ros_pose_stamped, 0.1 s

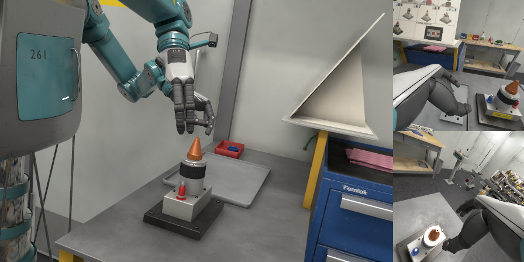R 497 -87 210, 17 8 -98, 29 -96 -3, 76, tips 15 1 124, 24 92 126, 7 92 125. L 475 106 151, 26 -68 -69, -93 -36 1, 33, tips 15 -14 125, 15 -79 126, 6 -43 74. Base. Camera 662 -709 347, -21 95 -23, 96 25 14
right_pose: {position: {x: 0.4968, y: -0.0872, z: 0.2104}, orientation: {x: -0.985, y: -0.144, z: -0.092, w: 0.028}}
right_gripper: {position: 0.0755}
right_thumb: {thumb_x: 0.0150, thumb_y: 0.0014, thumb_z: 0.1241}
right_index: {index_x: 0.0235, index_y: 0.0921, index_z: 0.1256}
right_middle: {middle_x: 0.0067, middle_y: 0.0918, middle_z: 0.1252}
left_pose: {position: {x: 0.4745, y: 0.1065, z: 0.1513}, orientation: {x: 0.758, y: -0.519, z: 0.324, w: 0.225}}
left_gripper: {position: 0.0325}
left_thumb: {thumb_x: 0.0147, thumb_y: -0.0137, thumb_z: 0.1245}
left_index: {index_x: 0.0146, index_y: -0.0791, index_z: 0.1256}
left_middle: {middle_x: 0.0064, middle_y: -0.0433, middle_z: 0.0739}
base: {forward: 0.0000, left: 0.0000, turn_left: 0.000}

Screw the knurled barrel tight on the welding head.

right_pose: {position: {x: 0.4850, y: -0.1011, z: 0.2211}, orientation: {x: -0.968, y: -0.208, z: -0.134, w: 0.043}}
right_gripper: {position: 0.0758}
right_thumb: {thumb_x: 0.0144, thumb_y: 0.0014, thumb_z: 0.1239}
right_index: {index_x: 0.0235, index_y: 0.0922, index_z: 0.1256}
right_middle: {middle_x: 0.0068, middle_y: 0.0920, middle_z: 0.1252}
left_pose: {position: {x: 0.4746, y: 0.1063, z: 0.1517}, orientation: {x: 0.758, y: -0.519, z: 0.324, w: 0.225}}
left_thumb: {thumb_x: 0.0149, thumb_y: -0.0135, thumb_z: 0.1245}
left_index: {index_x: 0.0146, index_y: -0.0790, index_z: 0.1256}
left_middle: {middle_x: 0.0062, middle_y: -0.0434, middle_z: 0.0736}
base: {forward: 0.0001, left: 0.0001, turn_left: 0.000}
